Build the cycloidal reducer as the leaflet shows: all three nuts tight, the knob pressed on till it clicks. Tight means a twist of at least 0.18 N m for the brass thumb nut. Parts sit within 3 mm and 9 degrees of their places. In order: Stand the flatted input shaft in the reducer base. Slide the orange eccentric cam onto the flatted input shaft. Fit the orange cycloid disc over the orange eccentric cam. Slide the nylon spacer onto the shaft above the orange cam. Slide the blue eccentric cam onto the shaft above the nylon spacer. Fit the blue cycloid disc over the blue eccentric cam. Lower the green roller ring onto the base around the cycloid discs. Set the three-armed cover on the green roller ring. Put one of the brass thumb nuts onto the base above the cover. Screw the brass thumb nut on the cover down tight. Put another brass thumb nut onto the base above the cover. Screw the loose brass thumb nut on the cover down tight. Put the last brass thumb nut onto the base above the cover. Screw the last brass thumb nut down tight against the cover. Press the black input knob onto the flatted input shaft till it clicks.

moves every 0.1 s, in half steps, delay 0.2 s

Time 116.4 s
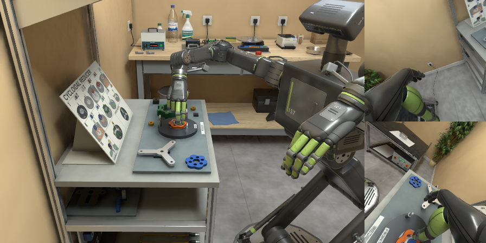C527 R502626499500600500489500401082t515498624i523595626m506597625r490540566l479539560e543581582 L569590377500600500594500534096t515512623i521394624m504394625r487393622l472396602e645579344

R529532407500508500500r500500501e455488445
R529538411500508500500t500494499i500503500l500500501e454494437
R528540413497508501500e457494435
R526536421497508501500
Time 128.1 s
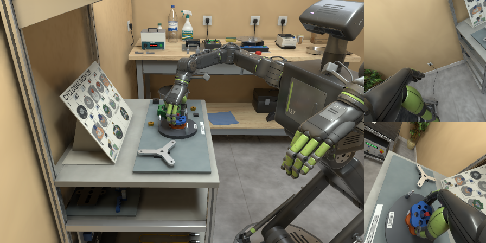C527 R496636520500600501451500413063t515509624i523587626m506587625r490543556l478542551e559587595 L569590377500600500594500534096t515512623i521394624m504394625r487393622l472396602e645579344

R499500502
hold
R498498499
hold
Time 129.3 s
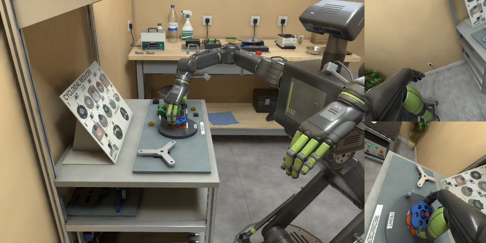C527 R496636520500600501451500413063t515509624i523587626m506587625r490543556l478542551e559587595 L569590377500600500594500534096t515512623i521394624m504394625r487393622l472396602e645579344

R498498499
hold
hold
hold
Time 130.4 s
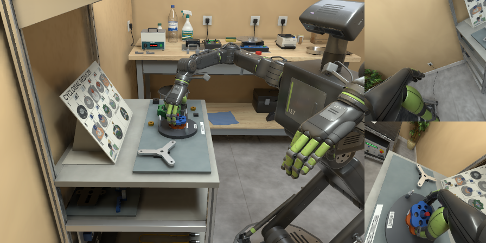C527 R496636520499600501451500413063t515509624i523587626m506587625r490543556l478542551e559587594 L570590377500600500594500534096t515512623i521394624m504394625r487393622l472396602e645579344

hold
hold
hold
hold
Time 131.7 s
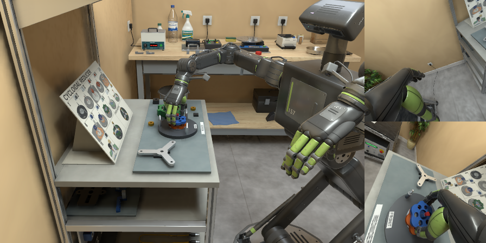C527 R496636520500600501451500413063t515508624i523587626m506587625r490543556l478542551e559587594 L569590377500600500594500534096t515512623i521394624m504394625r487393622l472396602e645579344

R505500498
hold
R504500502
hold
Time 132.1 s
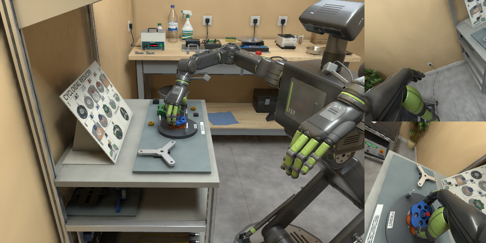C527 R496637520500600501451500413063t515508624i523587626m506587625r490543556l478542551e559588595 L569590377500600500594500534096t515512623i521394624m504394625r487393622l472396602e645579344

R501500503
R496500503
hold
R496498498
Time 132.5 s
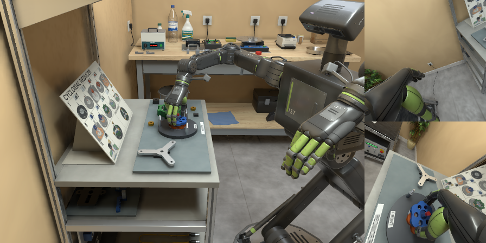C527 R496637520500600501451500413063t515508624i523587626m506587625r490543556l478542551e559588595 L570590377500600500594500534096t515512623i521394624m504394625r487393622l472396602e645579344

R497498496
R500500496
R503500495
R505500496
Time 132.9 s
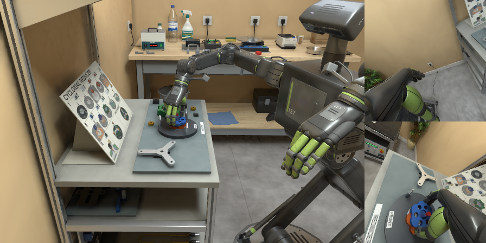C527 R496637520500600501451500413063t515508624i523587626m506586625r490543556l478542551e559588594 L570590377500600500594500534096t515512623i521394624m504394625r487393622l472396602e645579344

R506498497
R505498498
R504498502
R503500504
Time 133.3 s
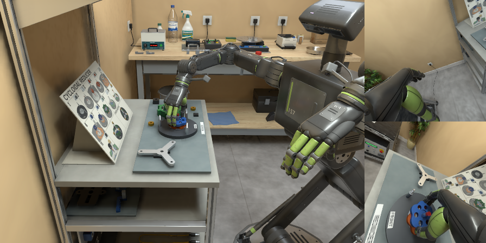C527 R496638520500600501450500413063t514508624i523587626m506586625r490543556l478542551e559588595 L569590377500600500594500534096t515512623i521394624m504394625r487393622l472396602e645579344

R500500504
R498500504
R496500500
hold
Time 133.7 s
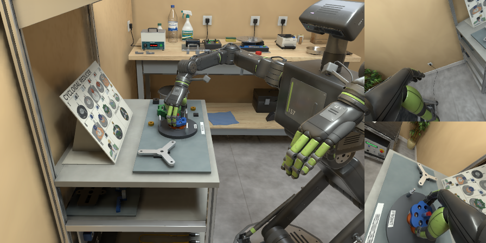C527 R496638520500600501451500413063t515508624i523587626m506587625r490543556l478542551e559588595 L570590377500600500594500534096t515512623i521394624m504394625r487393622l472396602e645579344

R497498496
R500498496
R504500497
hold
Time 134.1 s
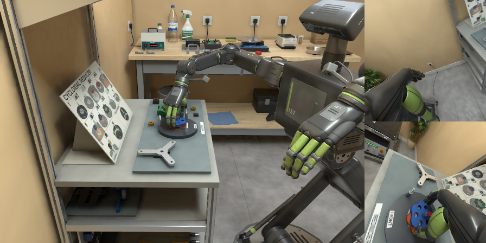C527 R495638520500600501451501413063t515508624i523587626m506586625r490543556l478542551e558588594 L570590377500600500594500534096t515512623i521394624m504394625r487393622l472396602e645579344

R503498499
hold
hold
hold
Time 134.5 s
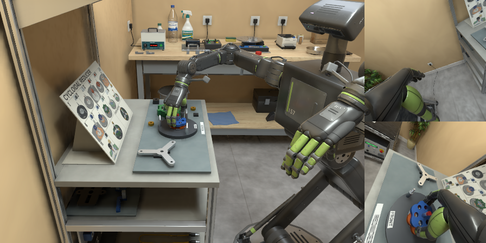C527 R496638520500600501451500413063t515508624i523587626m506586625r490543556l478542551e559588594 L569590377500600500594500534096t515512623i521394624m504394625r487393622l472396602e645579344

R502502501
R502504501
hold
R500498500
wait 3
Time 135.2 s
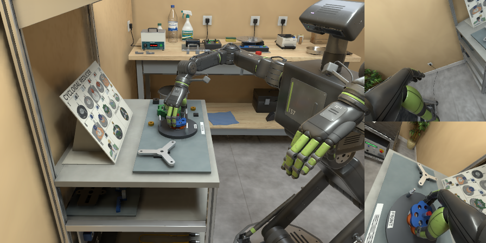C527 R496638520500600501451500413063t515508624i523587626m506586625r490543556l478542551e559588594 L570590377500600500594500534096t515512623i521394624m504394625r487393622l472396602e645579344

hold
hold
hold
hold
hold
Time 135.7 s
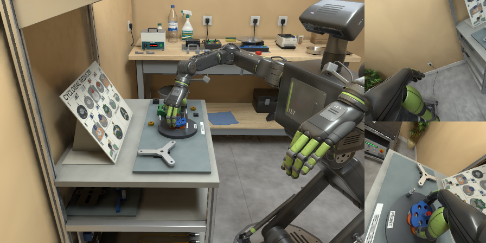C527 R496638520500600501451500413063t515508624i523587626m506586625r490543556l478542551e559588594 L570590377500600500594500534096t515512623i521394624m504394625r487393622l472396602e645579344

Rt501526496i500488499m500487498
Rt500508500i500497500m500496500
Rt500499500i500501500m500501500
Rt500497500i500503500m500503500
Rt500495500i500505500m500505500
Rt500490500i500510500m500509500r500500503l500499501
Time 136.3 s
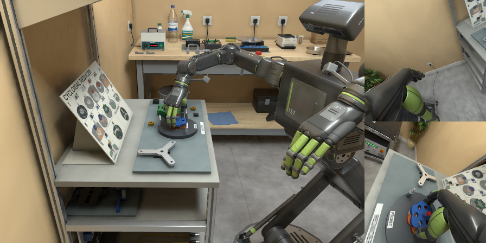C527 R496638520500600501451500413067t515506624i523588626m507588625r490543556l478542551e559588594 L569590377500600500594500534096t515512623i521394624m504394625r487393622l472396602e645579344

Rt500494500i500506500m500504500r500498506l501498505
Rt500499500i500499500r500499504l500498504
Rm500498500r500498505l501498504
Rl500499504
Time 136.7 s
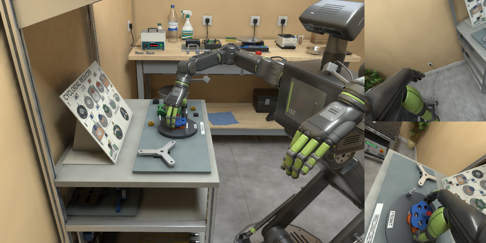C527 R496639520500600501451500413083t515498624i523597626m507595625r490542560l479540554e559588594 L569590377500600500594500534096t515512623i521394624m504394625r487393622l472396602e645579344

Rt500501500r500498503
R502492501r500500502l500501503
R502482501498500499500r500500502
R500468500
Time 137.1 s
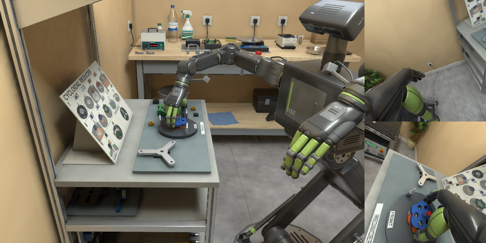C527 R496638520500600501451500413079t515500624i523593626m507593625r490540564l478539558e559588595 L569590377500600500594500534096t515512623i521394624m504394625r487393622l472396602e645579344

R500458500
R500454500
R500458500
R501468498
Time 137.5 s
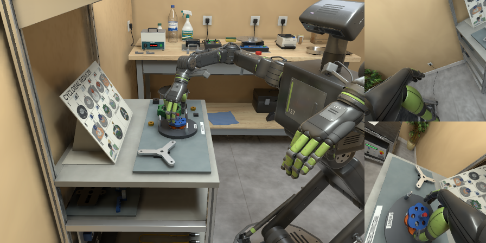C527 R496631520500600500451500413078t515500624i523593626m507593625r490540566l478539560e559587594 L569590377500600500594500534096t515512623i521394624m504394625r487393622l472396602e645579344

R501480498
R500490500
hold
hold
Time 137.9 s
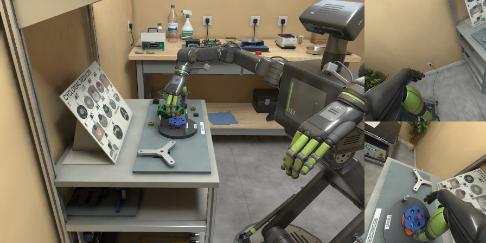C527 R496625520500600500451500413078t515500624i523593626m507593625r490540566l478539560e558586594 L569590377500600500594500534096t515512623i521394624m504394625r487393622l472396602e645579344

hold
Rt500499500i500503499m500501500
Rt500489498i500513495m499508498r499501505l500499501
Rt499477493i499522491m499516495r498512532l501501519
Rt499471487i498529486m498526490r496548548l497524542
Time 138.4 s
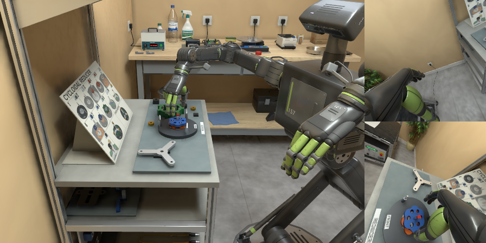C527 R496625520500600500451500413085t515497624i523598624m506596625r490540567l478539560e558586594 L569590377500600500594500534096t515512623i521394624m504394625r487393622l472396602e645579344

Rt499476485i498521488m498525488r497580533l490564536
Rt501486489i499514491r500575504l488581503
Rm499510492r501543489l494558482
Rt501498498m500505496r501516491l500524482
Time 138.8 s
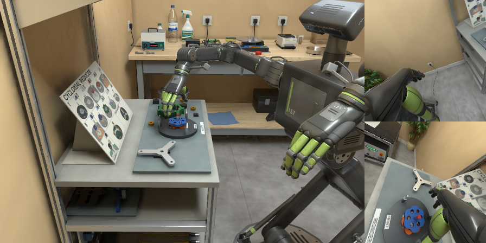C527 R496625520500600500451500413096t514465609i521627609m504625612r487615613l469600603e558586594 L569590377500600500594500534096t515512623i521394624m504394625r487393622l472396602e645579344

Rt500501500i500498501m500501500r500503499l503505495
R500496504500498500500t500505504i500493506m500496504r500496504l503497503
R499494511500496500500i500493505m500495504
R498494526500488500500t500505504i500495504m500495504r500495504l501497503
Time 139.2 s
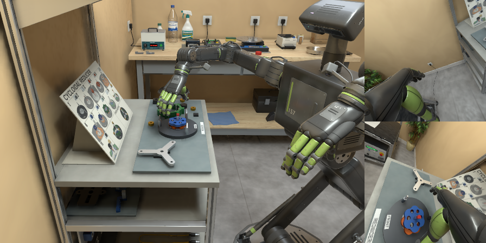C527 R496625520500600500451500413096t515465608i521627610m504628611r487628607l470622587e558586594 L569590377500600500594500534096t515512623i521394624m504394625r487393622l472396602e645579344

R493496544500480500500t500503503i500498501
R490498562498472499500t500501500i500497501m500499500
R489502578498464499500t500508504i500494503m500497500
R487506586500460500500t500501500i499500500m500499500
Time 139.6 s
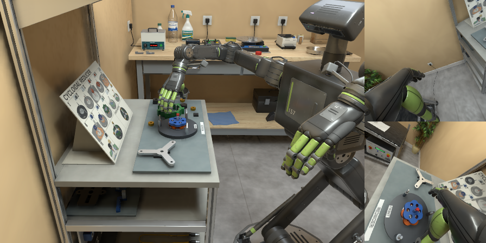C527 R494625529500600499464500407096t515470612i521621614m504623614r488624611l471619590e560587595 L570590377500600501594500534096t515512623i521394624m504394625r487393622l472396602e645579344

R484508586500458500500t500506503i500498501m500498501
R485514585501460498500t500511506i500494503m500496502
R485522580503462499500t501515507i500492503m500495502
R488530570502466501500i500494503
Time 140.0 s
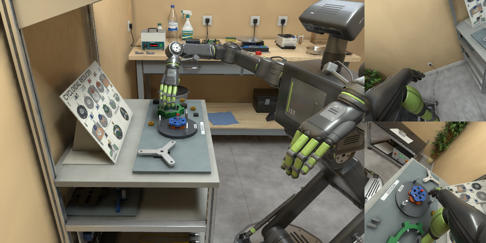C527 R491627548500600499494499400096t515478616i521617616m504620615r487624611l471619590e559587594 L569590377500600500594500534096t515512623i521394624m504394625r487393622l472396602e645580344

R491534556500472500500t500489495i500507497m500504500e475496483
R495532540500480500500t499484493i500510496m500506499
R497522523502488501500
R501512512503494499500t500495497i500503498
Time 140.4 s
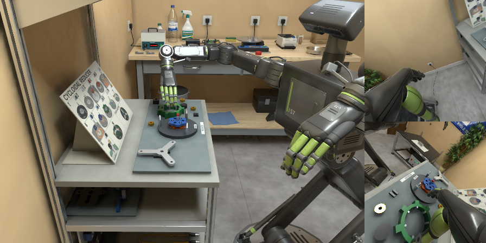C527 R488634561500600499516499401096t515476616i521619615m504621616r487624611l471619590e554587591 L569590377500600500594500534096t515512623i521394624m504394625r487393622l472396602e645580344

R500502504
Rt500499499
hold
R503498499
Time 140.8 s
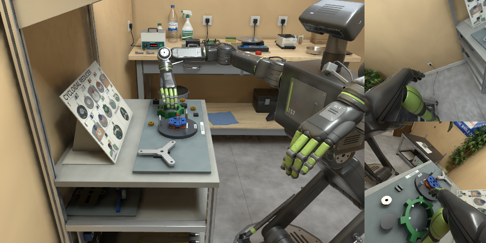C527 R488636563501600500518500402096t515471613i521622613m504623615r487624611l471619590e553587591 L569590377500600500594500534096t515512623i521394624m504394625r487393622l472396602e645580344

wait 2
R501498498
R498506499
R496514498499498502500
R496522498
R496528498502500501500
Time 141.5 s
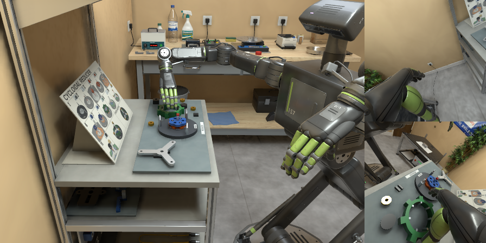C527 R488637563500600500518500402096t515471613i521622613m504623615r487624611l471619590e552588590 L569590377500600500594500534096t515512623i521394624m504394625r487393622l472396602e645580344

R498528499
R500526500
R501520498
R501514498
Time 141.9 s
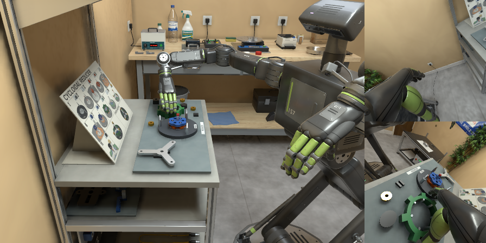C527 R487644563500600500519500402096t515471613i521622613m504623615r487624611l471619590e552589590 L569590377500600500594500534096t515512623i521394624m504394625r487393622l472396602e645580344

hold
hold
R503498499
hold
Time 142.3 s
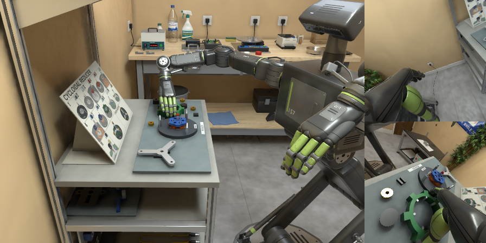C527 R487647563500600500519500402096t515471613i521622613m504623615r487624611l471619590e551589590 L569590377500600500594500534096t515512623i521394624m504394625r487393622l472396602e645580344

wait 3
Rt500505503i500496503m500494504r500495504l500498502
hold
Ri500496504m500494504r500494504l501498503
Ri500496503m500495503r500500499l501498503
Rt500500501i500494503m500495503l500496504
